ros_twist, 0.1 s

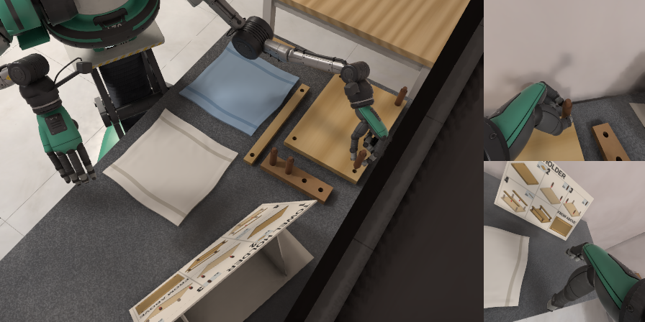R 456 -198 213, 0 0 -100, 100 0 0, 96, tips 15 -12 123, 21 106 124, 4 106 125, -13 107 122, -28 104 102. L 701 431 86, 34 -54 -77, -84 -54 0, 6, tips 15 -32 124, 16 -61 125, 7 -45 62, -10 -42 56, -22 -42 51. Base. Camera 1093 -113 1077, -46 23 -86, 46 89 0

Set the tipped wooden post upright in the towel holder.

right_twist: {linear: {x: 0.000, y: 0.000, z: 0.000}, angular: {x: 0.00, y: 0.00, z: 0.00}}
right_gripper: {position: 0.096}
right_thumb: {thumb_x: 0.000, thumb_y: 0.000, thumb_z: 0.000}
right_index: {index_x: 0.000, index_y: 0.000, index_z: 0.000}
right_middle: {middle_x: 0.000, middle_y: 0.000, middle_z: 0.000}
right_ring: {ring_x: 0.000, ring_y: 0.000, ring_z: 0.000}
right_little: {little_x: 0.000, little_y: 0.000, little_z: 0.000}
left_twist: {linear: {x: 0.000, y: 0.000, z: 0.000}, angular: {x: 0.00, y: 0.00, z: 0.00}}
left_gripper: {position: 0.000}
left_thumb: {thumb_x: 0.000, thumb_y: 0.000, thumb_z: 0.000}
left_index: {index_x: 0.000, index_y: 0.000, index_z: 0.000}
left_middle: {middle_x: 0.000, middle_y: 0.000, middle_z: 0.000}
left_ring: {ring_x: 0.000, ring_y: 0.000, ring_z: 0.000}
left_little: {little_x: 0.000, little_y: 0.000, little_z: 0.000}
cmd_vel: {linear: {x: 0.000, y: 0.000}, angular: {z: 0.00}}
